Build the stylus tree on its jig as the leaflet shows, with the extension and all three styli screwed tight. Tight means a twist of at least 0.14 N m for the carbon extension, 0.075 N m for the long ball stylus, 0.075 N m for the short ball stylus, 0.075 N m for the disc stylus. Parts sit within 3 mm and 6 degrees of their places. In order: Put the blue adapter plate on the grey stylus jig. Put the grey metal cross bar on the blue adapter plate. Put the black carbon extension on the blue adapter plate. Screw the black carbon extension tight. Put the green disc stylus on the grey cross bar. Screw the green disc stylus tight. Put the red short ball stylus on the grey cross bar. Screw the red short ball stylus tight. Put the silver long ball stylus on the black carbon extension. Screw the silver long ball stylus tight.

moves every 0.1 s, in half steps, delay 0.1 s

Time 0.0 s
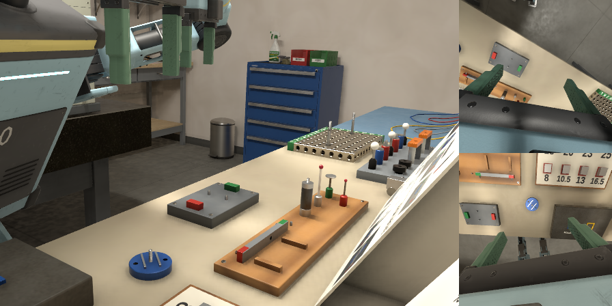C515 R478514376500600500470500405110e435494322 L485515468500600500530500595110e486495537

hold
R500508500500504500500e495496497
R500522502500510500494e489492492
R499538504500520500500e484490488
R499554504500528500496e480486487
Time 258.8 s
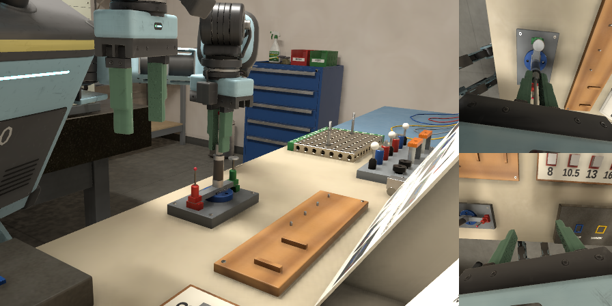C515 R475528379500600500470500405070e431493318 L497551439500600500564500423013e497520512

L500500500500580500500
L500500500500580500500
L500500500500580500500
L500500500500580500500
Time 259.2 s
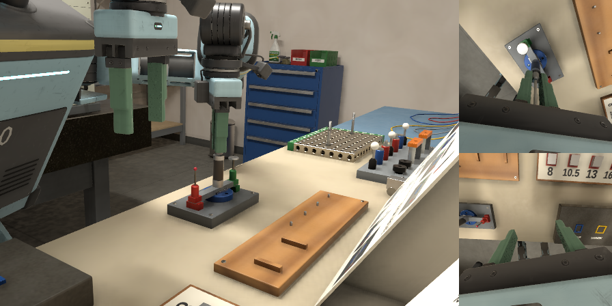C515 R475528379500600500470500405070e431493318 L497551438500600500509500400013e497521511

L500500500500578500500
L500500500500580500500
L500500500500580500500
L500500500500580500500
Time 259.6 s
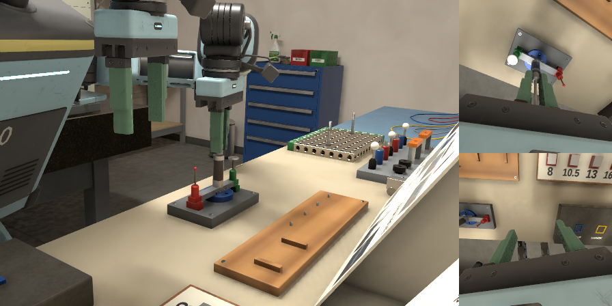C515 R475528379500600500470500405070e431493318 L497551438500600500452500412013e497522511

L500500500500580500500
L500500500500580500500
L500500500500568500500
L500500500500536500500
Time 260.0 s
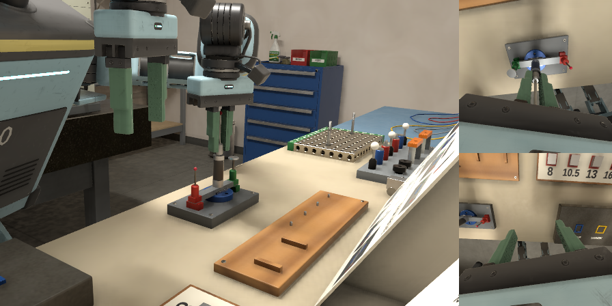C515 R475528379500600500470500405070e431493318 L497551438500600500412500452013e497523511

L500500500500512500500
hold
hold
L500500500500500500515
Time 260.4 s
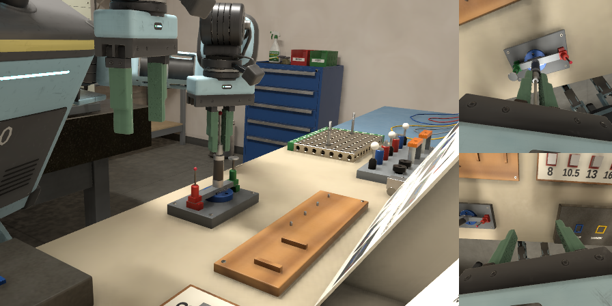C515 R475528379500600500470500405070e431493318 L497551438500600500410500457013e497523511

L500500500500500500509
hold
hold
hold
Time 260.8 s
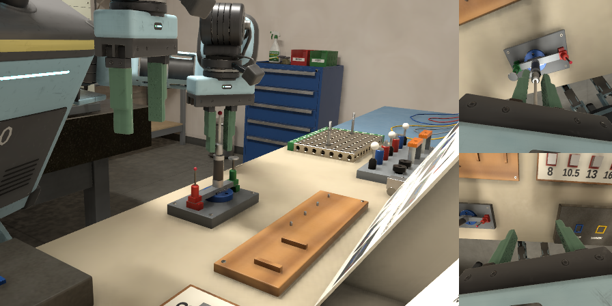C515 R475528379500600500470500405070e431493318 L497551438500600500410500457022e497523511

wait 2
L500500500500484500500
L500500500500446500500
L500500500500414500500
L500500500500402500500
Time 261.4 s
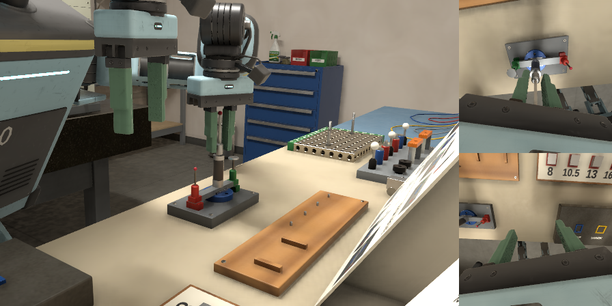C515 R475528379500600500470500405070e431493318 L497551438500600500431500428022e497523511

L500500500500402500500
L500500500500400500500
L500500500500400500500
L500500500500398500500
